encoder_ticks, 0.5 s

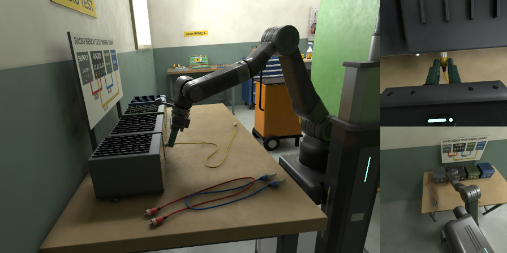R joints -104 40 65 -6 55 16, -14 654 59, 0 34 -94, 100 0 0, 15. Torso joints 326. Base. Camera -857 632 414, 94 -6 -33, -9 -99 -6
869,2506,2786,1985,2679,2230,15,326,0,0,2048

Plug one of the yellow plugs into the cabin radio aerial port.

868,2505,2787,1984,2681,2231,29,326,0,0,2048
